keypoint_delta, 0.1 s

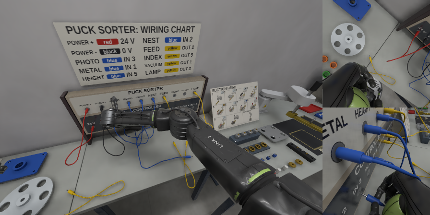R -159 477 485, -24 85 48, 95 10 30, 0, tips 19 35 106, 19 55 108, 7 45 62, -10 43 56, -22 42 51. L -379 282 137, 85 49 21, 53 -82 -23, 14, tips 17 -26 106, 17 -68 108, 7 -44 74, -10 -40 66, -21 -39 59. Base. Head -17 36. Camera 609, 0 59 81, 100 0 0

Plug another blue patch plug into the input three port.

R506506501506501503497500501t501517490i504483489m500500500r500500500l500500500 L500500500501500500500500500t500500499i500500500m500500500r500500499l500500500 B500500500
